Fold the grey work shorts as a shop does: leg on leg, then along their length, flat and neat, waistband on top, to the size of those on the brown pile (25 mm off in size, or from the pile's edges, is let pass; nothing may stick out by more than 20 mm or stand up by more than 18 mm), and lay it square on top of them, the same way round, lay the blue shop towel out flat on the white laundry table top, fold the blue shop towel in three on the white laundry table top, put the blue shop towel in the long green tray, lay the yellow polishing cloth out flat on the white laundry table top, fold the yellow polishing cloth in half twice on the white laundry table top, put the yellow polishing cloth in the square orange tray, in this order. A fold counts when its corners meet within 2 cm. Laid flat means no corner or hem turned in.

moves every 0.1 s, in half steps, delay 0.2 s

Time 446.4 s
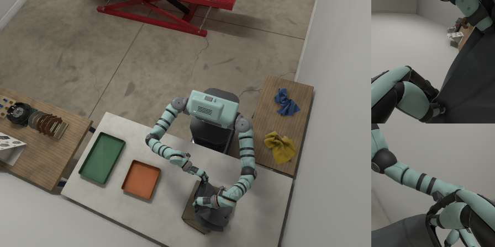C568 R493802278533572439579444476000t515542604i518552604m502541607e413822347 L483802247451581467587547486001t512476604i518463604m504463605e561827290

R500494506e503512486 L501494502e487510490
Re503510490 Le489506494
Re502510493 Le490506495
R503496507 L500496504
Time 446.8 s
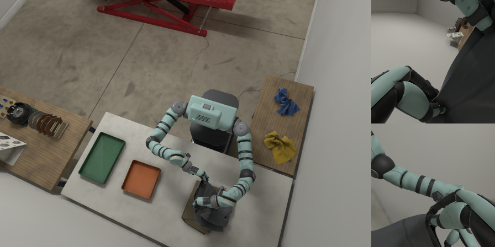C568 R493802278533572439579444476000t515542604i518552604m502541607e413825343 L483802247451581467587547486001t512476604i518463604m504463605e560830287

L499498503
hold
hold
hold
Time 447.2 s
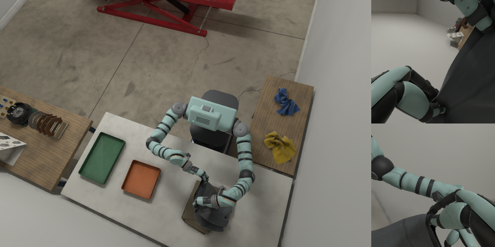C568 R493802278533572439579444477000t515542604i518552604m502541607e413825342 L483802248451580467587547486001t512476604i518463604m504463605e559831287

R500496504
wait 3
R493508509501500502500 L490506506501500497500
R482520514 L478518509502502495500
R469530519503502503500 L466530513503502492500
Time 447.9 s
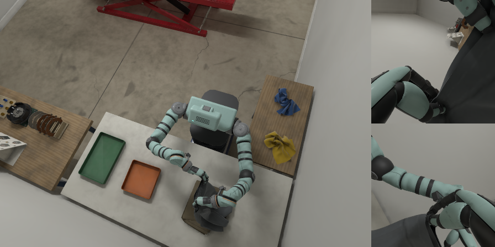C568 R493801278533572439579444477000t515542604i518552604m502541607e413825342 L483802248451580467587547486001t512476604i518463604m504463605e559831287

R461538522506502504500 L458540519503502492500
R459542522 L456544519503502492500
R458544525503502503500 L459544516505502492500
R458546525504502505500 L457546517505502492500
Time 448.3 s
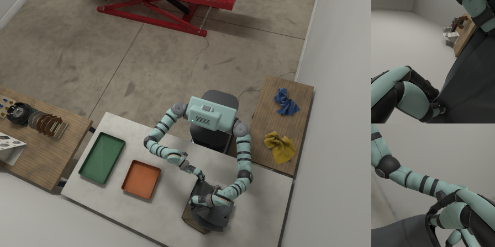C568 R486809281530574440580446474000t515542604i518552604m502541607e407829346 L476809250455584469589543486001t512476604i518463604m504463605e556834287

R459546522506502504500 L458546519505502490500
R459544520506502504500 L457544517505502490500
R460544520506502504500 L457544517505502492500
R462544517507502506500 L460544518502502493500
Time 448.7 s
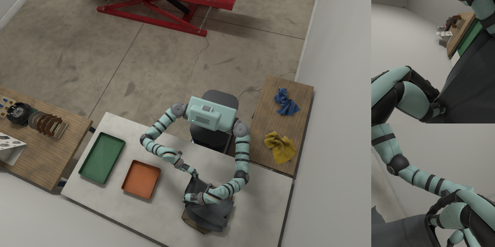C568 R477819285527576441581449472000t515542604i518552604m502541607e399836353 L467820254460588473592537487001t513476604i518463604m504463604e551837287

R462544517505502507500 L462544519500504494500
R461544522504502505500 L460542520502504495500
R461544522504502505500 L458542519502502495500
R463544521505502507500 L458540519500502496500
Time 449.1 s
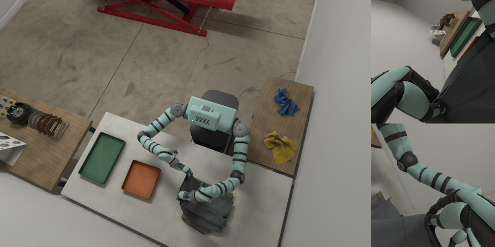C568 R468830288523579443583453469000t515542604i518552604m502541607e392842360 L458831258465591476594532486001t512476604i518463604m504463604e546841288

R465544520505502507500 L460540518500504496500
R463542521504502505500 L462542517500504496500
R463542521504502505500 L460542518500502496500
R463546521505502507500 L460544518500502494500
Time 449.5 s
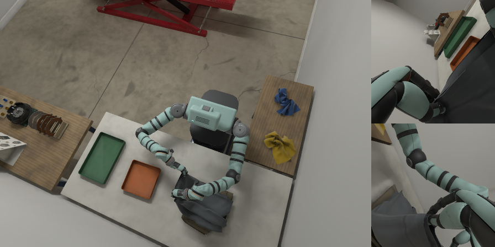C568 R459840292519581445584457466000t515542604i518552604m502541607e387847369 L449841262468592478594529484001t513476604i518463604m504463604e539845289

R465548520505504507500 L463548516500502496500
R466548518507504506500 L466550513499502496500
R468548517507504508500 L468550510499502496500
R468550517505504509500 L469552510499502498500
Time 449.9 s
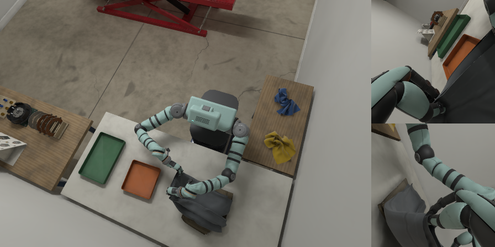C568 R450851296515583447585462463000t515542604i518552604m502541607e383851378 L440852266472593479595525482001t513476604i518463604m504464604e533849292

R467550515505504509500 L472552511499502498500
R470550516507504508500 L472550511499502498500
R472548515507504508500 L472546511499502498500
R479540512505502507500 L479534508
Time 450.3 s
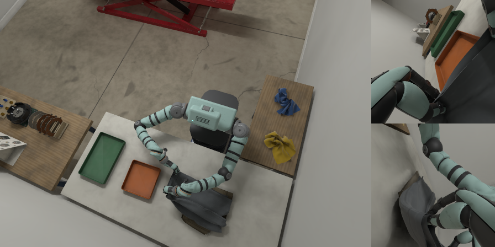C568 R442862299508586450586468459000t515542604i518553604m502541607e380854386 L433864268474594479596523481001t513476604i518463604m504464604e528854295

R487528511 L488522507499500498500
R497514508 L497510503
R501502504501502502500
R503498503
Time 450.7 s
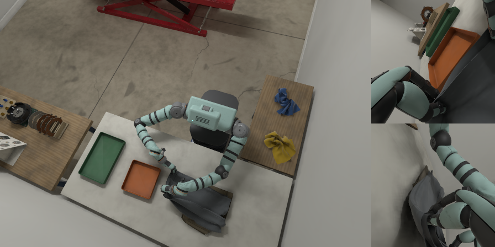C568 R437872302504588452586473457000t515542604i518553604m502541607e380856391 L427873271475595479596521480001t513476604i518463604m504464604e524857298

hold
hold
R502504506503500503500 L498502501
R500512506504502505500 L495512504
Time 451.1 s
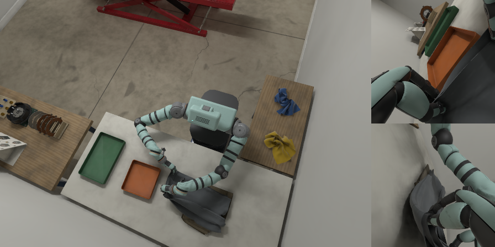C568 R437873302503588452586473456000t515542604i518553604m502541607e379857391 L427873271475595479596521480001t513476604i518463604m504464604e524857298

R497520508505504507500 L495518504502502499500
R495526508505504509500 L495522504504502499500
R497528508505504509500 L496526506504500499500
R501526508505504509500 L496528506
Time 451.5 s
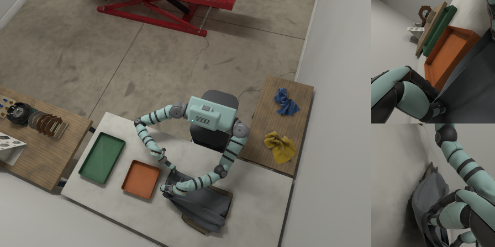C568 R436876302499589455586478454000t515542604i518553604m502541607e379857391 L426877272475595480596521480001t513476604i518463604m504464604e522858299

R503526507505504509500 L498526505
R503524507507504506500 L501526504
R502518506504504505500 L501520502
R503512503 L501514502
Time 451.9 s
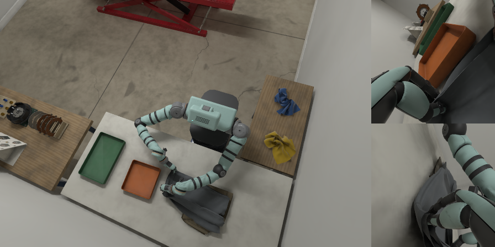C568 R435883304492591458586485451000t515542604i518553604m502541607e380858391 L424885273476595481596520480001t513476604i518463604m504464604e521861301

R506504504 L503506501
R505498502503500501500
R503498503
hold
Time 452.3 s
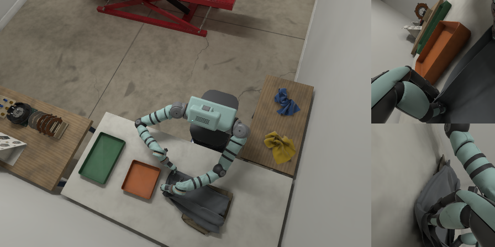C568 R435885304490591459586487450000t515543604i518553604m502541607e380859391 L424888273476595481596520480001t513476604i518463604m504464604e521863302

hold
Lt504466485i497519488m501509494
R503496503 Lt502477492i499507496m500498499
Lt500497499i500486501m500484501
Lt499509500i501478501m500474502
Lt499512500i498476500m500479500
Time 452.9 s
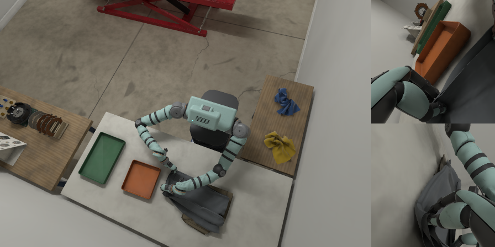C568 R435886304490591460586488450000t515543604i518553604m502541607e380859390 L424888273476595481596520480001t513476604i518462604m504462604e521863302

Lt499513501i498482500m500486500
R503496501 L503496503t500505500i499493500m500495499
Rm501494496 Lt500501500m500499500
Lt500498500i500502500
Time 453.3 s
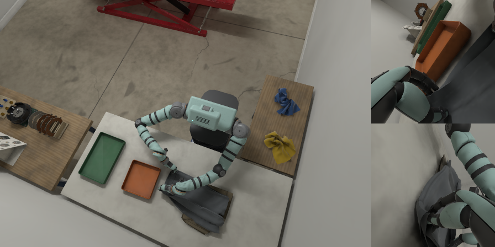C568 R435886304490591460586488450000t516544603i518554604m504533602e380858391 L424888273476595481596520480035t513485604i518437605m503438605e521863302

hold
hold
L499486503
L495476504
L495464504
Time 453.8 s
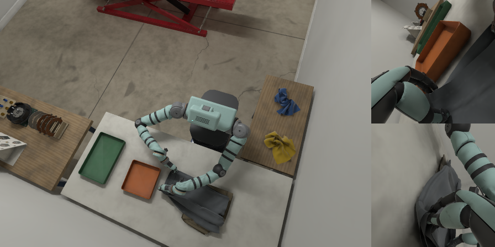C568 R435886304490591460586488450000t516544603i518554604m504533602e380859390 L424888273476595481596520480036t513485604i518436605m503436605e521863302

L499454503502500499500
L506446498504496500500
L516440492503492501500
L533436485503490501500
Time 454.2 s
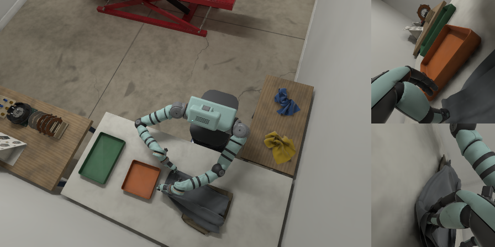C568 R435886304490591460586488450000t516544603i518554604m504533602e380859390 L423880273477596482596520481036t513485604i518436605m503436605e519859302

L546434480505488502500
L552444480507486502500
L555456481506482500500
L557464482506476500500
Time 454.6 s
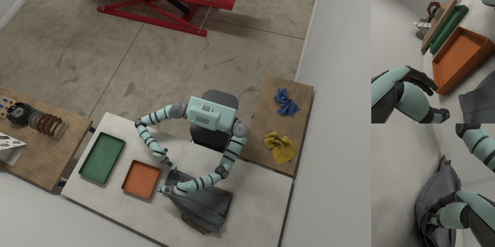C568 R435886304490591460586488450000t516544603i518554604m504533602e380859390 L430866269477596483597522490036t513485604i518436605m503436605e524854297

L562468482509474501500
L566470483509472501500
L568474482509472501500
L572476481509472501500
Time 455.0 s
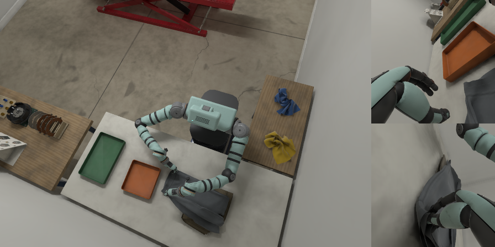C568 R435886304490591460586488450000t516544603i518554604m504533602e380859391 L442859265480597485597522509036t513485604i518436605m503436605e534853292

L574480480509472501500
L575486484509472501500
L578488485509472501500
L580492484506474500500
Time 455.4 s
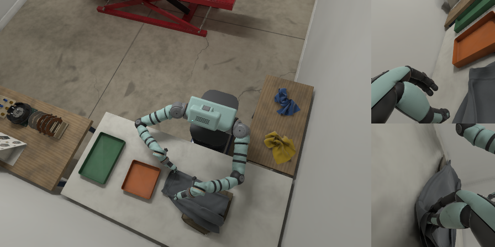C568 R435886304490591460586488450000t516544603i518554604m504533602e380859391 L458855260482597487592522532036t513485604i518436605m503436605e548853289

L581496483504474500500
L582498485503472501500
L585500486499470503500
L593502490497472503500
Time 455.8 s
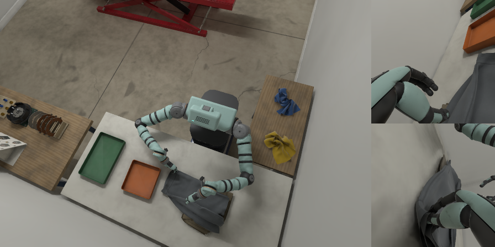C568 R435886304490591460586488450000t516544603i518554604m504533602e380859391 L475854256483598487583521552036t513485604i518436605m503436605e563853287

L598506494499472503500
L602506497499472503500
L601506499497472503500
L580506501498478501500
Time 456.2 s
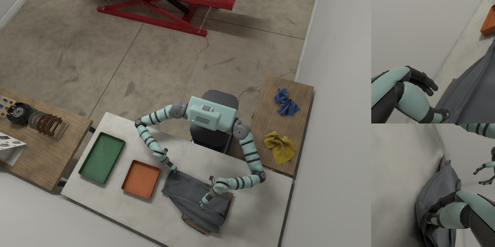C568 R435886304490591460586488450000t516544603i518554604m504533602e380859391 L496855254484597482569525568036t513485604i518436605m503436605e581853290

L555504502500486500500
L527500502
L507498502499498498500
hold
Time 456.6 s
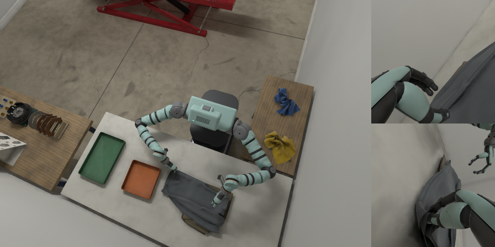C568 R436886304490591460586488450000t516544603i518554604m504533602e380859391 L511857253485596478558527577036t513485604i518436605m503436605e597852297

hold
hold
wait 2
L498498501
hold
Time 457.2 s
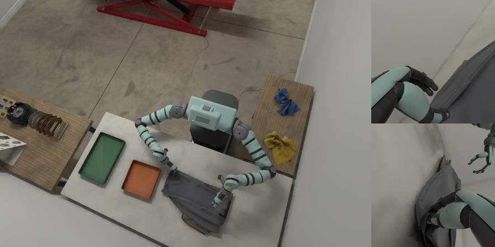C568 R436886304490591460586488450000t516544603i518554604m504533602e380859390 L511857253486596478557526577036t513485604i518436605m503436605e598852297

hold
hold
L498502505t500495500i500504500m500505500
L495508504499498503500e491518499
L494514502499496503500i500504500m500505500
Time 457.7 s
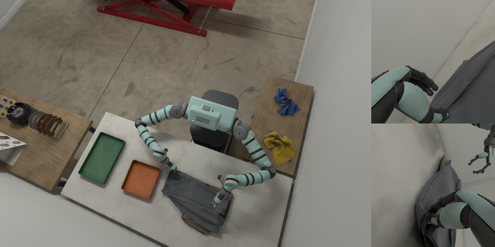C568 R436886304490591460586488450000t516544603i518554604m504533602e380859390 L511857253486596478557526577035t513485604i518437605m503437605e597852297

L493518503496496501500t500496500i500504500m500505500
L491520504496496501500t500496500i500504500m500505500
L492520501497494503500t500496500i500504500m500505500
L492520501t500496500i500504500m500505500
